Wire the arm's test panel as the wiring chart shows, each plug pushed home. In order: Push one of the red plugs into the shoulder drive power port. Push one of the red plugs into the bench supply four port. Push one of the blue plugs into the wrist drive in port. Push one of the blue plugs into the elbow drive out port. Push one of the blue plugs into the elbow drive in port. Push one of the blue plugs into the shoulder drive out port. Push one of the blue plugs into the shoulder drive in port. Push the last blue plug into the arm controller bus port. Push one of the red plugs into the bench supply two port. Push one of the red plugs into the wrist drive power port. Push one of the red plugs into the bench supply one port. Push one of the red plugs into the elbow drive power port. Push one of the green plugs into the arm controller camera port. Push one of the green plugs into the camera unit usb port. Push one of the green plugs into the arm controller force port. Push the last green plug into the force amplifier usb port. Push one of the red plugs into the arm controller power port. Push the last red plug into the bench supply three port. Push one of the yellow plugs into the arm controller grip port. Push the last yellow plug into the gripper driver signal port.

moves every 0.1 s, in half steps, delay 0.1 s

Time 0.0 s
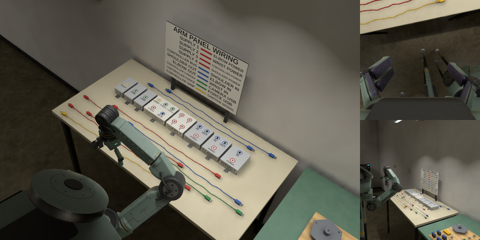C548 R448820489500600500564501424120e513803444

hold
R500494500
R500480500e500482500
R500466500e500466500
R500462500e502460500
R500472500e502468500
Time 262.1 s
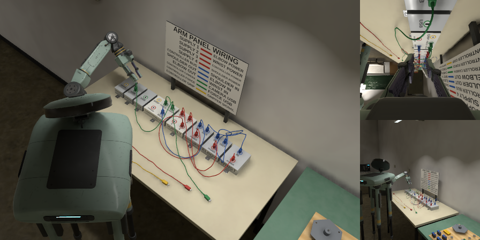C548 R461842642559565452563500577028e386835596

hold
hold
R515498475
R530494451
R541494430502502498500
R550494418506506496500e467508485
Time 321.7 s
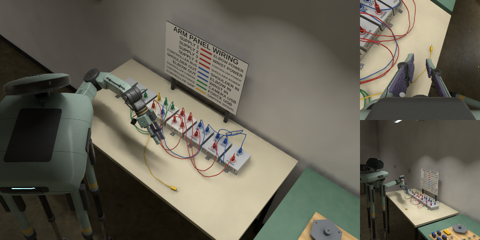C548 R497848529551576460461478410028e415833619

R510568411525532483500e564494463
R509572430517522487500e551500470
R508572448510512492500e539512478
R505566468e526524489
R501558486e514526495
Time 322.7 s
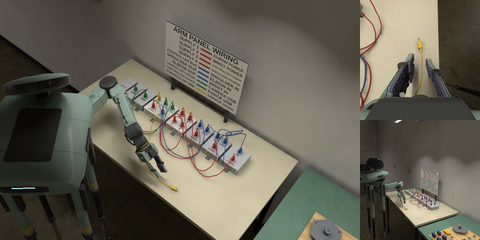C548 R499875507552576462441500419028e429836612

R502474500504500492500
R504450496507498482500
R509442486510492465500
R519452475510488457500
R538480460501484478500
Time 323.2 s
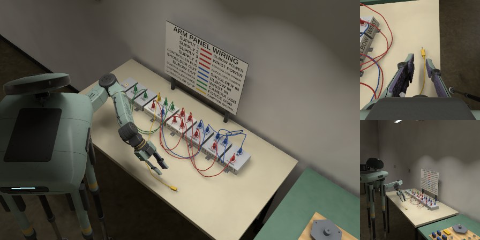C548 R501864504570565470447518417028e431829609

R554510454492482506500e563494443
R552534462489484529500e558504445
R537544476488486537500e542514460
R521544487489492529500
R510538494495496514500
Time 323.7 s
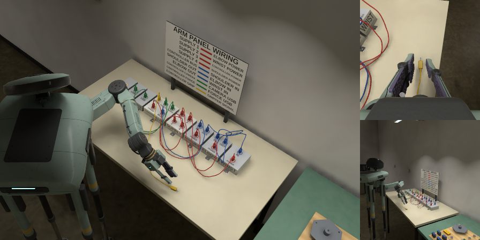C548 R513872496559576473457502410028e444832597

R504522498
R500508500
hold
hold
R500520500500502500500
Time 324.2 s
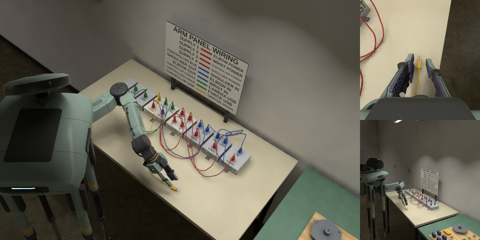C548 R513875495558577473457500410028e444833596

R498540502
R498544502500502500500
R500540500
R500530500e502508498
R500522500
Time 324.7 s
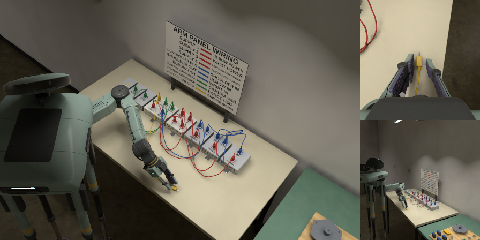C548 R513885496558577472456500410028e445839597

hold
hold
R500502500500500500472
hold
hold
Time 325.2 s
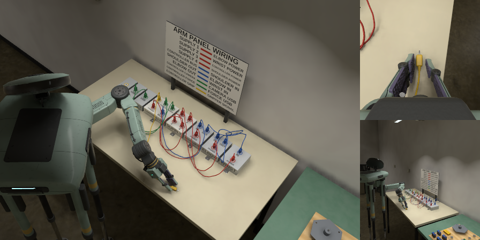C548 R513886496558576472456500410021e445839597

hold
hold
hold
hold
hold
